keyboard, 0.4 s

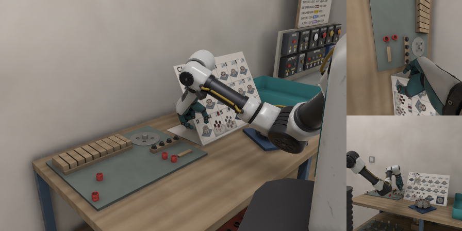R 81 414 962, 48 83 29, -88 45 16, 24, tips 15 20 124, 15 74 125, 6 43 74, -10 40 66, -21 39 59. Base. Camera 512, 0 37 93, 100 1 0

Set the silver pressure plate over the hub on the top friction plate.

> a102 f9 w37 k4 e23 j19 x12 thumb 1 7 -1 index 1 -5 0 ring 0 1 -1 little 0 -1 -1
